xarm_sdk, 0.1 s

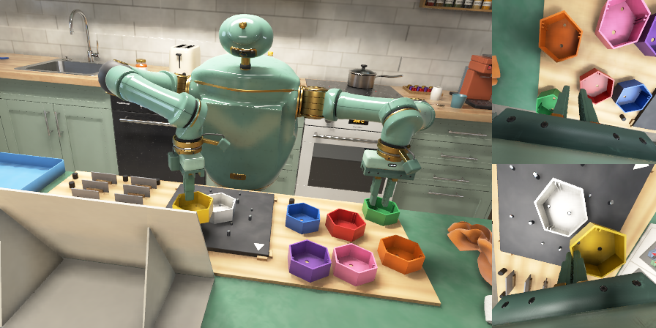R 560 -67 96, 0 0 -100, 86 51 0, 2. L 513 398 117, -1 0 -100, 1 -100 0, 18. Base. Camera 1271 144 531, -90 -9 -42, -13 99 6
right.set_servo_cartesian([559.7, -67.4, 95.9, 179.8, -0.1, 120.6])
right.set_gripper_position(15)
left.set_servo_cartesian([513.4, 397.5, 117.1, -179.8, 0.4, 0.5])
left.set_gripper_position(142)
base.move(0.0, 0.0, 0.0)

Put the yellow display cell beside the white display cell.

right.set_servo_cartesian([560.4, -67.3, 93.2, 179.8, -0.1, 120.6])
right.set_gripper_position(0)
left.set_servo_cartesian([513.4, 397.6, 117.0, -179.8, 0.4, 0.5])
base.move(0.1, 0.0, 0.0)
